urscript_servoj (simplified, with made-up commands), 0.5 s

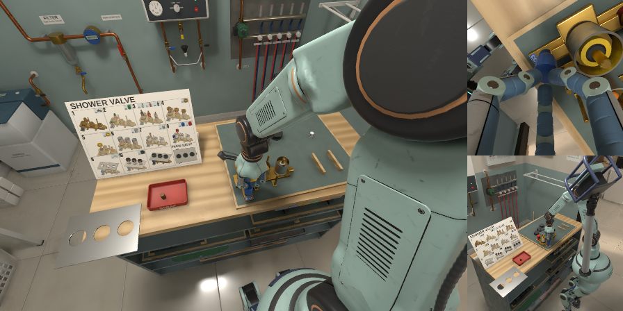R joints -6 10 128 -1 35 71, 347 41 101, -1 0 -100, 45 -89 -1, 9, tips 0 -13 147, 11 6 147, -11 6 147. Torso joints 285. Base. Head -17 52. Camera 44 188 669, 59 -18 -78, -30 -96 0
servoj([-0.1118, 0.1783, 2.2396, -0.0210, 0.6070, 1.2308])
rq_move(239)
set_thumb([0.000, -0.013, 0.147])
set_index([0.011, 0.006, 0.147])
set_middle([-0.011, 0.006, 0.147])
set_torso([0.285])
set_base([0.000, 0.000, 0.0000])
set_head([-0.2995, 0.9013])

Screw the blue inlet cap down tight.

servoj([-0.1141, 0.1795, 2.2411, -0.0277, 0.6014, 0.1320])
set_index([0.011, 0.007, 0.147])
set_middle([-0.011, 0.006, 0.146])
set_base([0.000, 0.000, -0.0001])
